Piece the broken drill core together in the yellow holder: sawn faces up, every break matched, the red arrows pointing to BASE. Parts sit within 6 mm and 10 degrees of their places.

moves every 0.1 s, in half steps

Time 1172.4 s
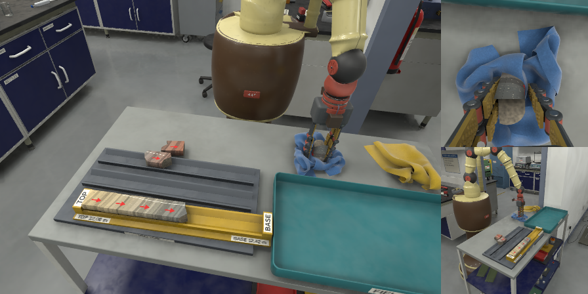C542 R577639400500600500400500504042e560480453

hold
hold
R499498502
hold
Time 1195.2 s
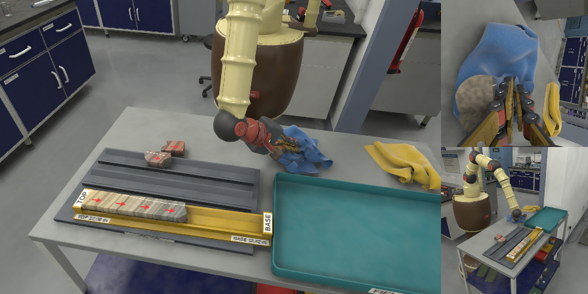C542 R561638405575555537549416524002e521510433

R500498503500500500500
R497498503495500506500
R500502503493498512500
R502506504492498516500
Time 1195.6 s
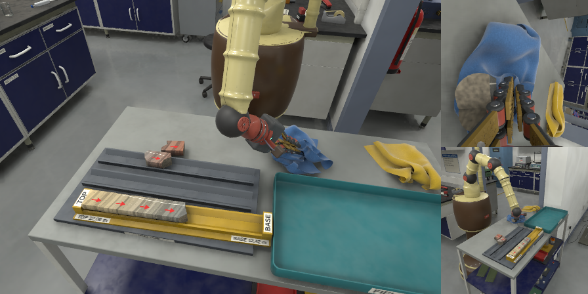C542 R561638405573559535553419526002e522507435

R503506505492500516500
R502504504494500513500
hold
R499500502499500502500
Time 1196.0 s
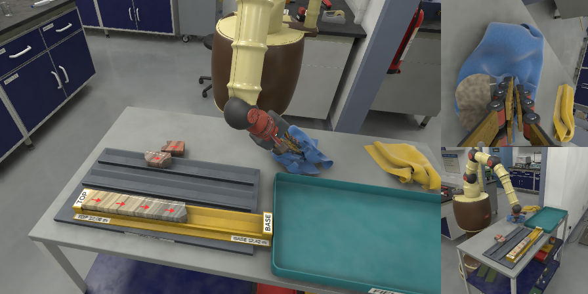C542 R561638405567567533560426529002e525503437

hold
hold
R505500507499494502500
R510500510499486502500
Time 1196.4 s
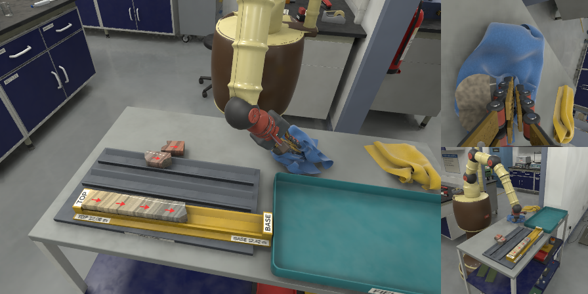C542 R562638406566567534560426531002e525502437

R517500517499478502500
R522498521499472502500
R527498524499466502500
R527498524497464503500
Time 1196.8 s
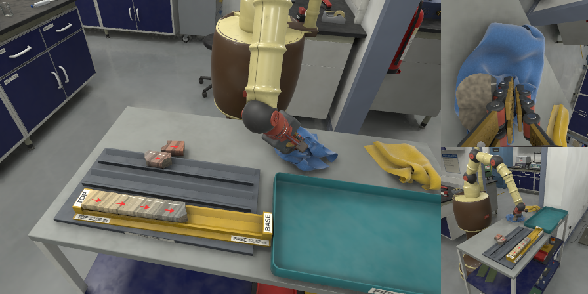C542 R566639409556569546553427544002e531503435

R525498523497464503500
R524498525499464502500
R523498529497464500500
R522498533496464502500
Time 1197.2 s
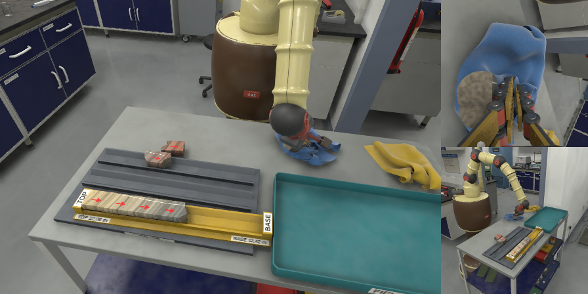C542 R572639414541571558541429558002e541503434

R521498541496464502500
R518498548496464502500
R514498553497466500500
R511498556497466500500
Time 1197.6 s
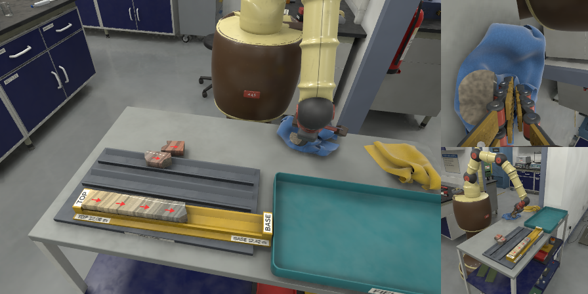C542 R575639423526573563527431567002e550500436

R509498552497468500500
R510496544497472500500
R509496533497478500500
R507496524500484500500
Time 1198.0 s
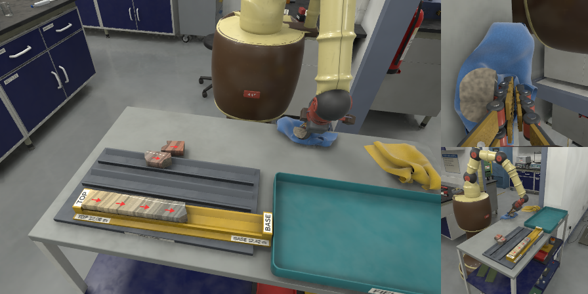C542 R577639432513574566514433573002e557497440

R501496511500492500500
hold
R497498503
hold
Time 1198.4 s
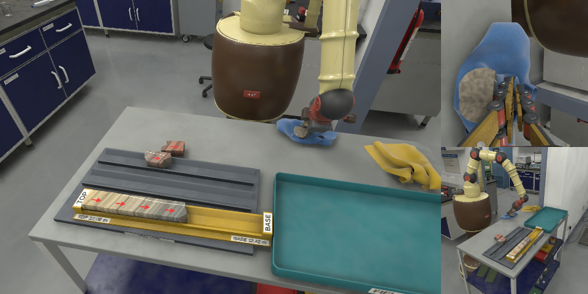C542 R578638433510574566511433573002e558497440

hold
hold
hold
hold
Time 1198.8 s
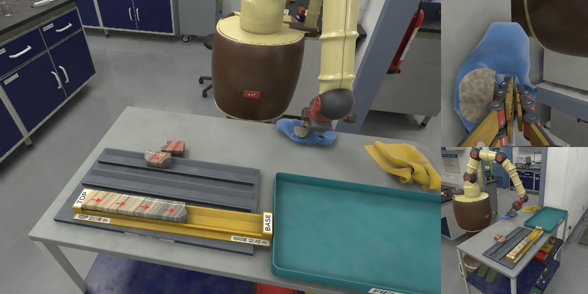C542 R578638433510574566511433573002e558497440

hold
hold
R499498507496500499500
R500498513492500501500
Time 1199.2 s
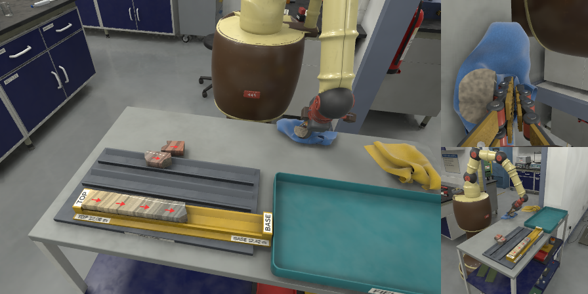C542 R578639434511575565511434574002e558496441

R501498521486502501500
R503498525482502503500
R503500528479502504500
R504498527479502504500
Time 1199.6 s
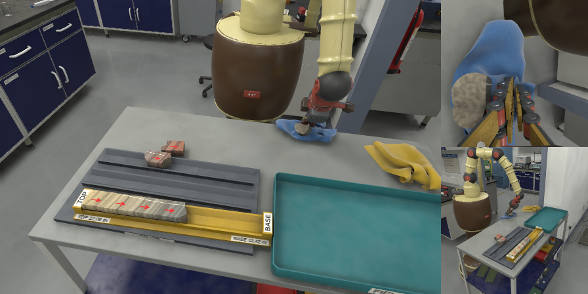C542 R579639438509583554514445582002e559490448

R504498527482502503500
R503496525482500503500
R502496520486500501500
R500496513489500501500
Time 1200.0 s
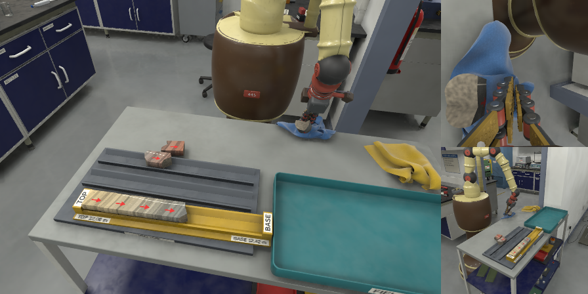C542 R579639443508589544515455588002e560483456

hold
hold
hold
R499500504
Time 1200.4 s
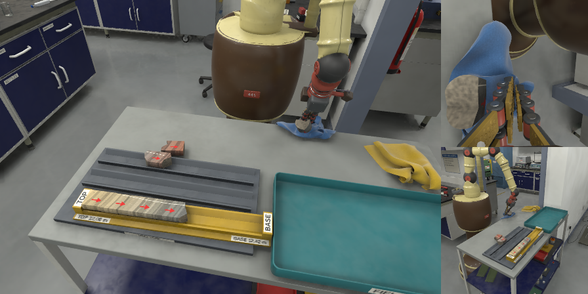C542 R579639443508590543515456589002e560483457

R499502504
R498504506
R499504504
R499502504
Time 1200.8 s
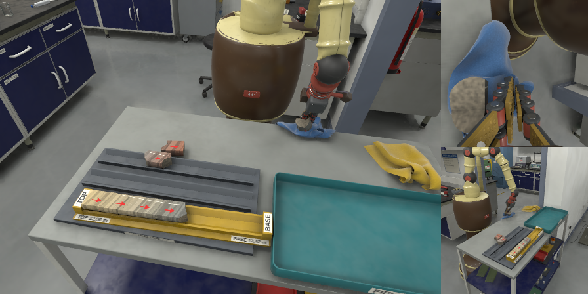C542 R579640444508590543515456588002e560483457

hold
hold
R499500504
R499502504
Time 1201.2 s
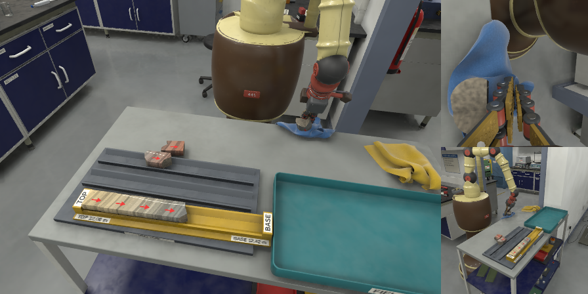C542 R579641444508590543515456589002e560483457

R499504504
R500504503
hold
R499498504
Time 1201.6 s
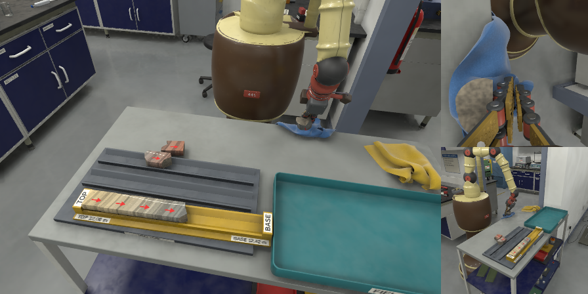C542 R580642444508590543515456589002e560484456

hold
hold
R499502504
R499504504
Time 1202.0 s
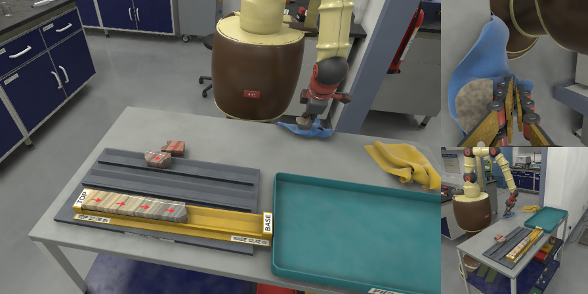C542 R580642444508590543515456589002e560484457

R501506506
R499506507
hold
hold
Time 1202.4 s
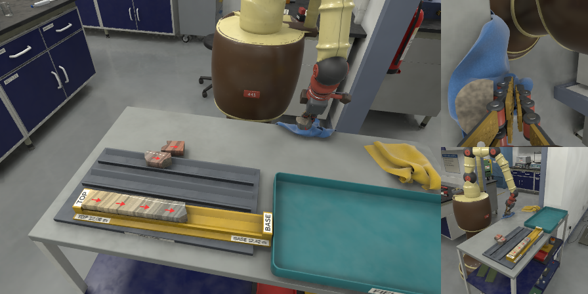C542 R580642445507590542516457589002e561484457

hold
hold
hold
hold
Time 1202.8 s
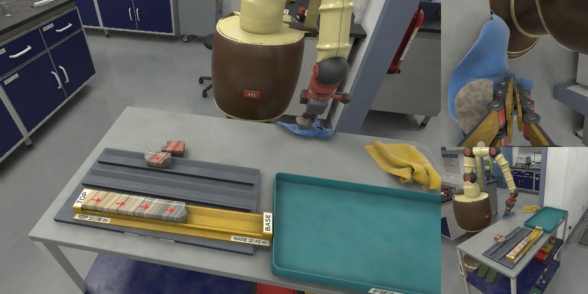C542 R580643445507590542516457589002e561485457

hold
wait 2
R499504507
R498508509
R498508512
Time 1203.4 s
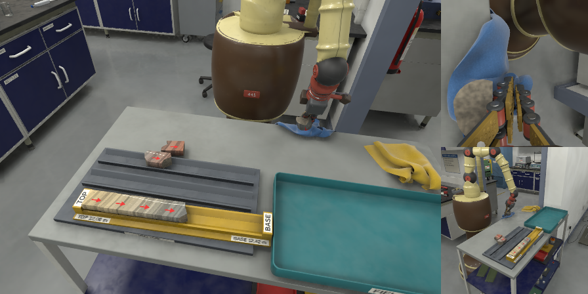C542 R580643445507590542516457589002e561485457

R498508512
R498508512
hold
hold
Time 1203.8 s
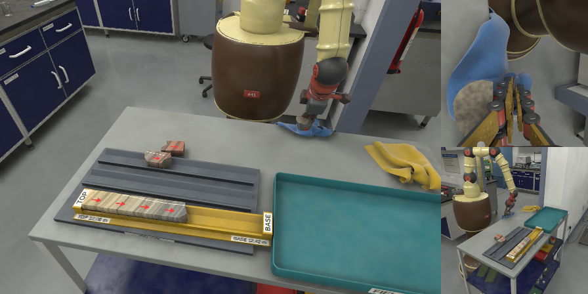C542 R580643445507591542516458589002e561485457

hold
R497508510
R498510512
R499512514
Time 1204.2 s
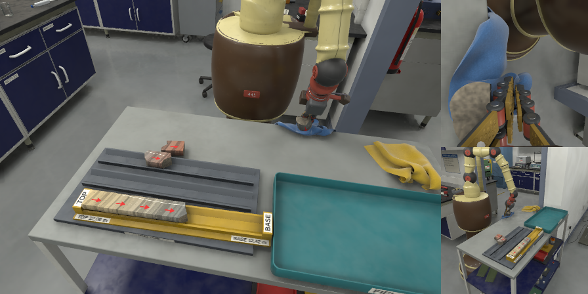C542 R580644446507591542516457589002e561485457

R498510512
R498510512
hold
hold
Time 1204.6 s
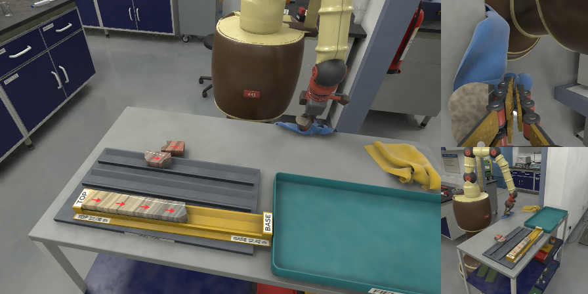C542 R580645447507590542516457589002e562486456

hold
R498508506
R496510507
R496514507
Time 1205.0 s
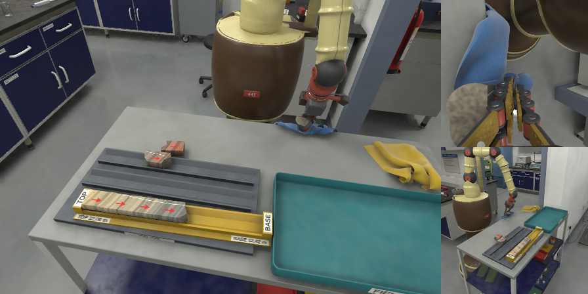C542 R580645447507591542516458589002e562486456

R498516509
hold
hold
hold
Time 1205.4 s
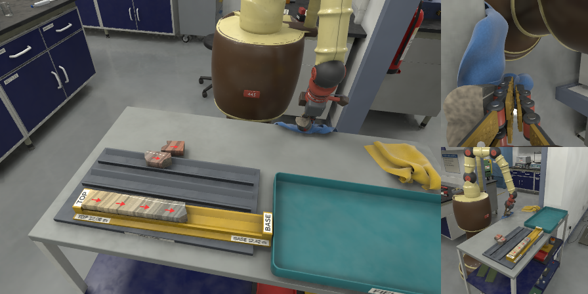C542 R580646447507591541516458589002e562487456

hold
hold
hold
hold
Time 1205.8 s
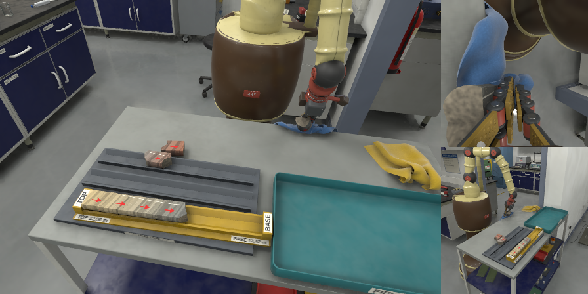C542 R580646447507591541516458589002e562487456

hold
hold
hold
hold
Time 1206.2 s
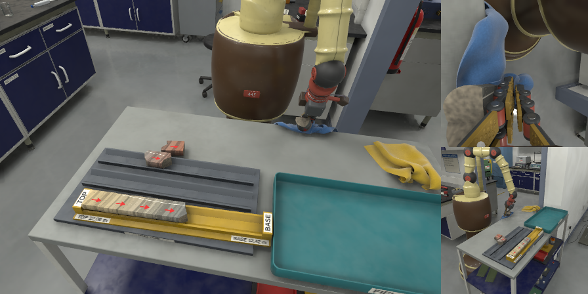C542 R580646447507591541516458589002e562487456

hold
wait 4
R498512506
R498514509
R498518509
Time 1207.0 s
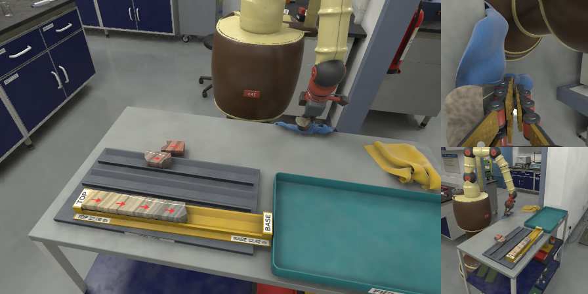C542 R580647447507591540516459590002e562487456

R498520509
hold
R498520509508500496500
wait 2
R498522512
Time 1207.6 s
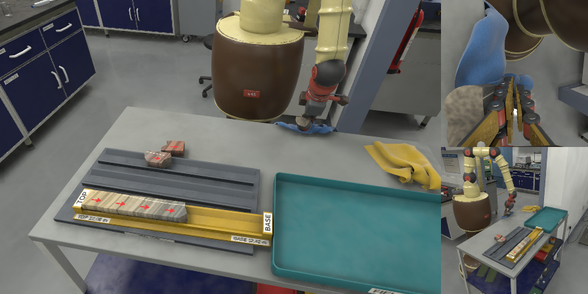C542 R580647447506592539517460590002e562487457

R499526514
R499528514
R497528513
hold
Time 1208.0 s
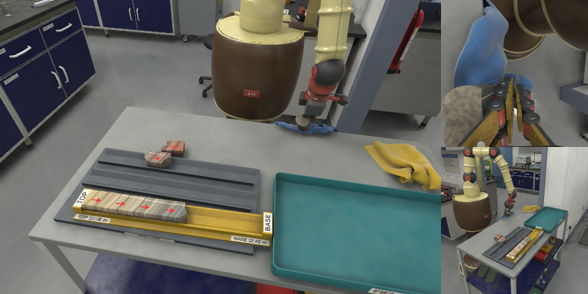C542 R580647447506592538517461591002e563487457

hold
hold
hold
hold
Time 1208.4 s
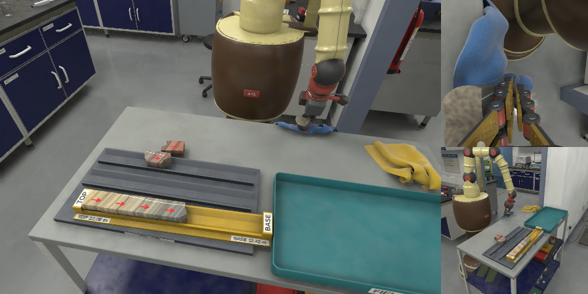C542 R580647447506592538517462591002e563486457

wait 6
R495522512511498496500
R497516510508498496500
R498510506504500498500
R497504503500500497500
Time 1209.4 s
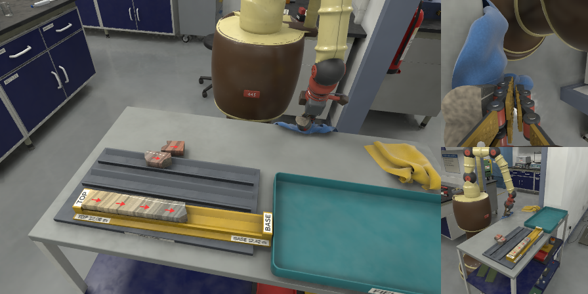C542 R581647447506593537517462591002e562486457

R497502500496498499500
R496504499492498501500
R496506499489500501500
R496506499486500501500
